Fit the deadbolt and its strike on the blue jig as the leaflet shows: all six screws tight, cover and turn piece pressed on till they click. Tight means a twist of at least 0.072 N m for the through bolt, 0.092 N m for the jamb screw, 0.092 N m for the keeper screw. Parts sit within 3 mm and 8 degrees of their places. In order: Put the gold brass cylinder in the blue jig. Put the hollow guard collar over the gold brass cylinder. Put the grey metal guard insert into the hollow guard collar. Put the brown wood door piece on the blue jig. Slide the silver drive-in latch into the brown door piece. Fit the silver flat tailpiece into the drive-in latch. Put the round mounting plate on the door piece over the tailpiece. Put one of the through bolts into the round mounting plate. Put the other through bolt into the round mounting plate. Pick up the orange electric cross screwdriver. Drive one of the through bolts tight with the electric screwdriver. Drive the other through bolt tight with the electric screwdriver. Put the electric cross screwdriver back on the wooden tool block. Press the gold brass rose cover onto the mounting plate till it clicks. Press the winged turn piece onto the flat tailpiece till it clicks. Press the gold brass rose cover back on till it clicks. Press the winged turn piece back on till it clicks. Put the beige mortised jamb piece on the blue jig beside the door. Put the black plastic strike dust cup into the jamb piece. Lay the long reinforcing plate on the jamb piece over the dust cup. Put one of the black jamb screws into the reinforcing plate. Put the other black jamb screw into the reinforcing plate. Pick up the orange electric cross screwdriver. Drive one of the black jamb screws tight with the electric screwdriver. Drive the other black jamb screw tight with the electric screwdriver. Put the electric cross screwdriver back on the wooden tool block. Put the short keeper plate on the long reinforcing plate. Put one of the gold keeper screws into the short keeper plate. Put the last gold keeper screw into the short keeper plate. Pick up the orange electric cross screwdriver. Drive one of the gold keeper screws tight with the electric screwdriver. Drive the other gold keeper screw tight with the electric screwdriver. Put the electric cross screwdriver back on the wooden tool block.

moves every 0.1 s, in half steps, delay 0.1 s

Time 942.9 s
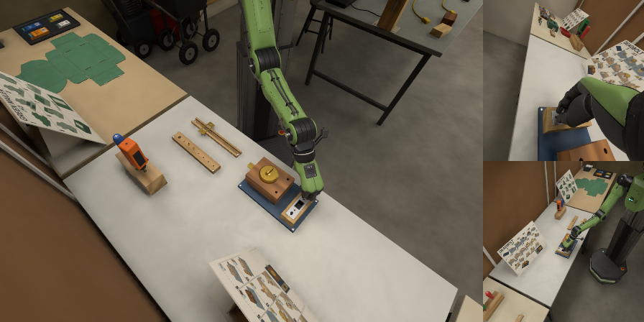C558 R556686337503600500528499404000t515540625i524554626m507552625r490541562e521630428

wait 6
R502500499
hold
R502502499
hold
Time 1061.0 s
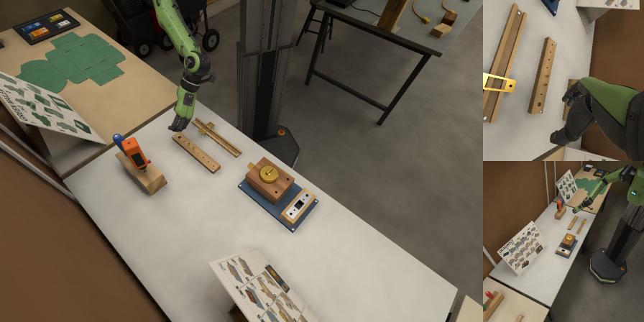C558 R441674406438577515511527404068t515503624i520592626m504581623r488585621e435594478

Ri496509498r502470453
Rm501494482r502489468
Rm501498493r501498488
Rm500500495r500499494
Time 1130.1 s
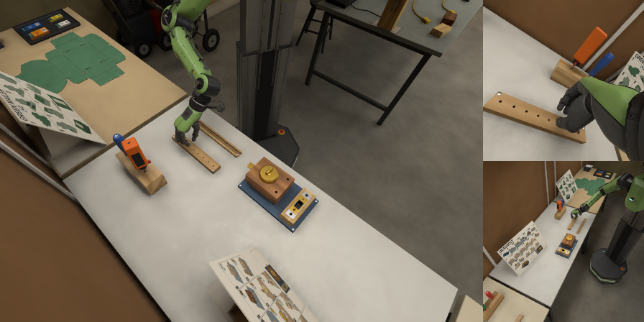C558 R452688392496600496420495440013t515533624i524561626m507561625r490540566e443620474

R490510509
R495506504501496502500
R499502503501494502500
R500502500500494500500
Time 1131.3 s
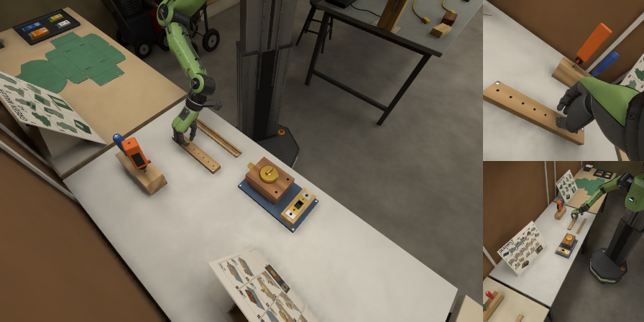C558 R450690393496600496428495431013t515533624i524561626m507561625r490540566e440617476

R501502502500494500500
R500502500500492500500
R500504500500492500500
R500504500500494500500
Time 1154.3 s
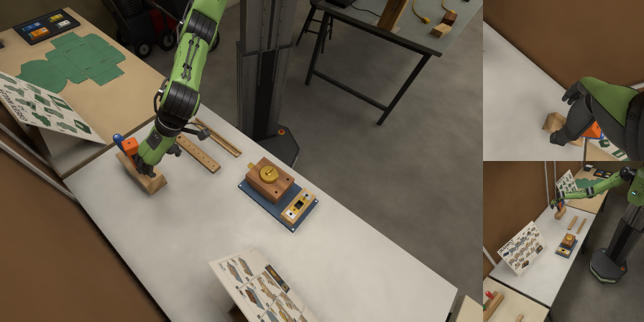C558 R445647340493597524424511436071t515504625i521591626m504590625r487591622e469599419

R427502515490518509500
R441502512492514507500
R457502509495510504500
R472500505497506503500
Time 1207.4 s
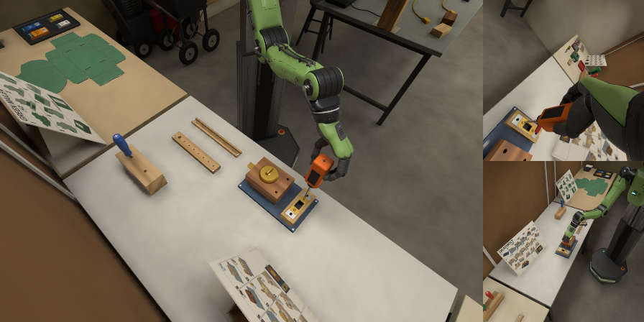C558 R556643334474594478573504431036t515520624i521571625m504571625r488570622e524612426

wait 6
R499500503
hold
R498500501
R498500501
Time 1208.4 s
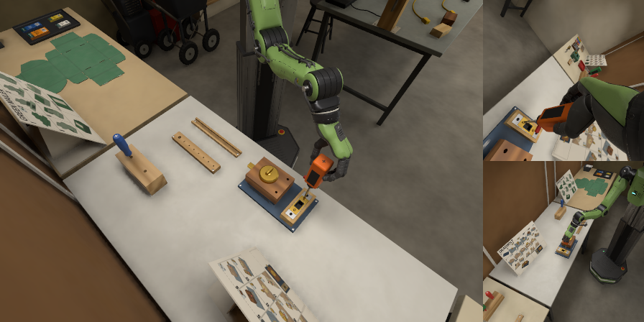C558 R556643334474594478573504431036t515520624i521571625m504571625r488570622e524613426

R500504500
R500504500
R500504500
R499504503
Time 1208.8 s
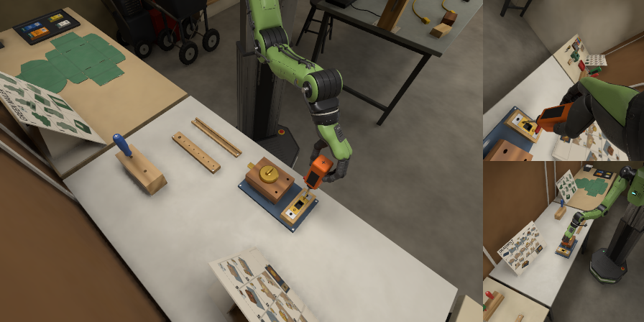C558 R556644334474594477572503431036t515520624i521571625m504571625r488571622e524613426

R499506503
R501508502
R500508500i500480494
hold
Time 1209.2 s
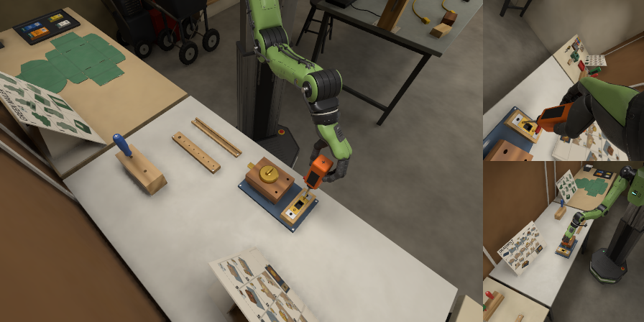C558 R556644334474594477573503431036t514520624i521571625m504571625r488571622e524613426

R498508501
hold
hold
hold
R500508500
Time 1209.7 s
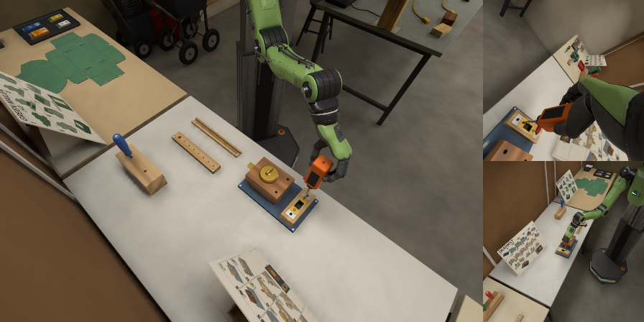C558 R556644334474594477573503431036t514520624i522571625m504571625r488571622e524613426

hold
hold
Rt503536487
hold
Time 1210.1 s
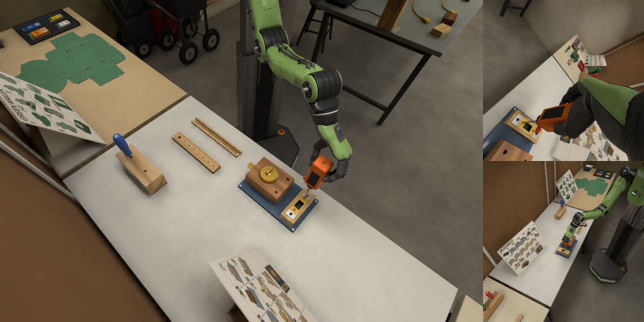C558 R556644334474594477573503431036t514520624i522571625m504571625r488571622e524613426

hold
hold
hold
hold
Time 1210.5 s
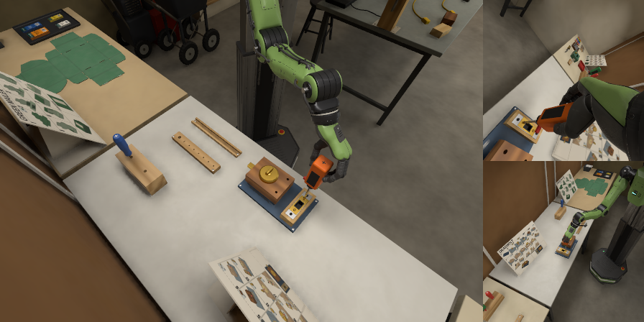C558 R556644334474594477573503431036t515520624i522571625m504571625r488571622e524613426

hold
R498508501
hold
hold
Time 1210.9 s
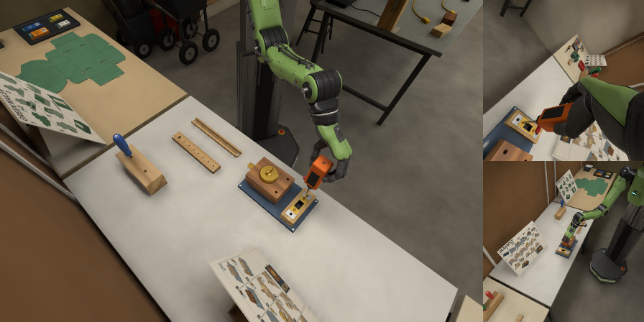C558 R556645334474594477573503431036t515520624i522571625m504571625r488571622e524613426

hold
hold
hold
hold
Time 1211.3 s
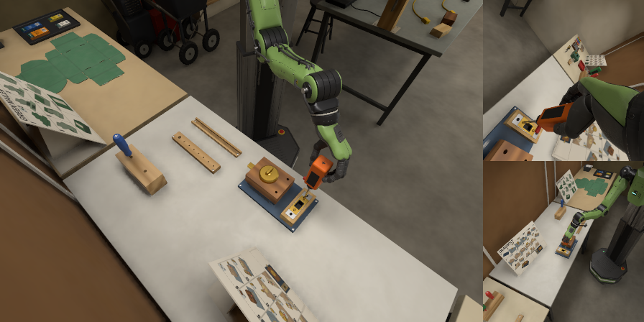C558 R556645334474594477573503431036t515520624i522571625m504571625r488571622e524613426

hold
Rt504537487
hold
hold
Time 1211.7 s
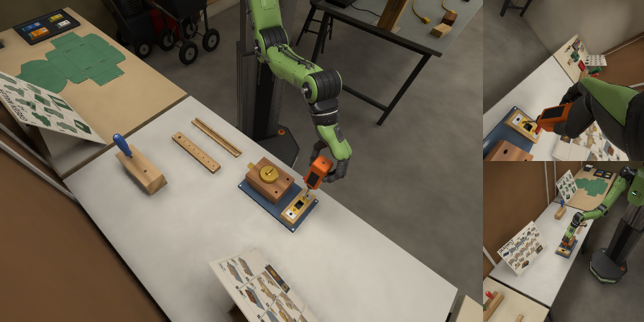C558 R556645334474594477573503431036t516520624i522571625m504571625r488571621e524613426

hold
hold
hold
hold
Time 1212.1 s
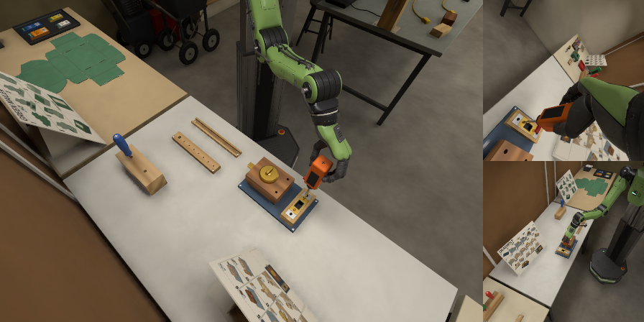C558 R555645334474594477573503431036t516520624i522571625m504571625r488571621e524613426

R500506500
hold
hold
hold
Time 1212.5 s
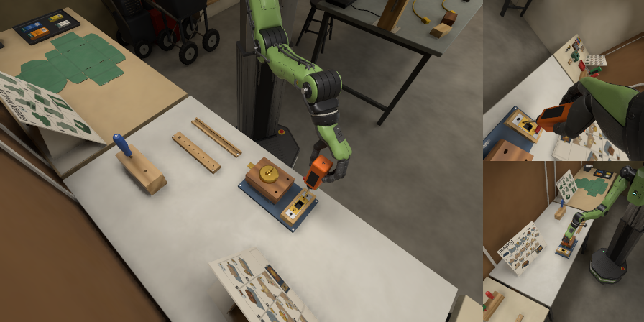C558 R556645334474594477573503431036t516520624i522571625m504571625r488571621e524613426

hold
hold
hold
hold
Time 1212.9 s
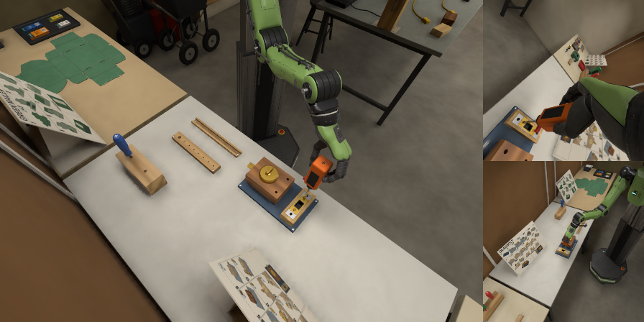C558 R556645334474594477573503431036t516520624i522571625m504571625r488571621e524613426

hold
R498506501
hold
R500506500
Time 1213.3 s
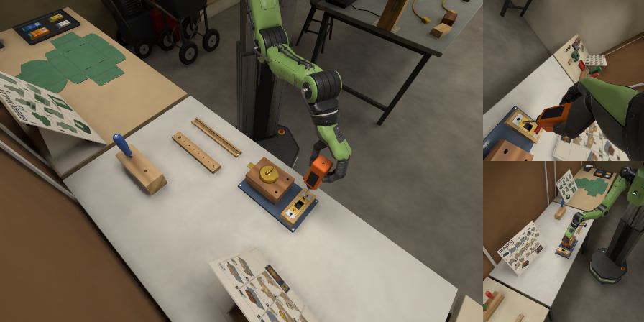C558 R555645334474594477572503431036t516520624i522571625m504571625r488571621e524613426

hold
hold
hold
hold
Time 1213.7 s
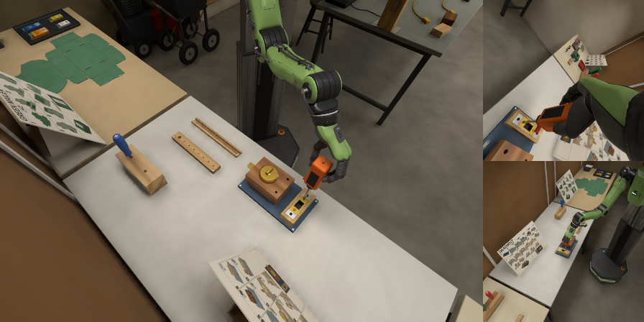C558 R556645334474594477573503431036t516520624i522571625m504571625r488571621e524613426

hold
hold
hold
hold
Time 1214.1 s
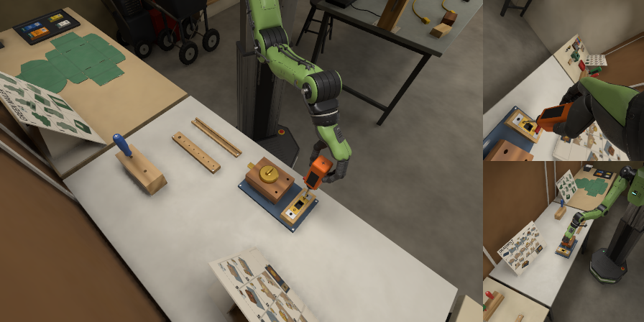C558 R556645334474594477573503431036t516520624i522571625m504571625r488571621e524613426

hold
hold
hold
hold
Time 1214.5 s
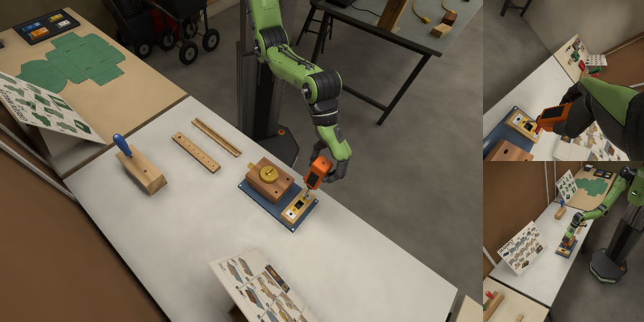C558 R556645334474594477573503431036t516520624i522571625m504571625r488571621e524613426

hold
hold
R500506500
hold
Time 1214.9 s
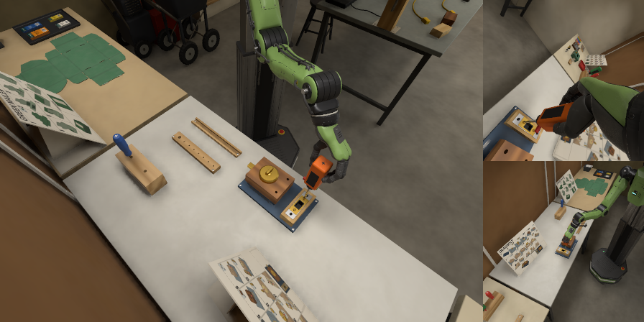C558 R556645334474594477573503431036t516520624i522571625m504571625r488571621e524613426

hold
hold
hold
hold
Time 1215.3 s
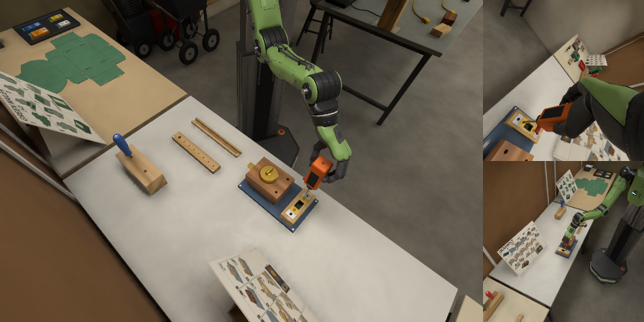C558 R556645334474594477573503431036t516520624i522571625m504571625r488571621e524613426

hold
hold
hold
hold
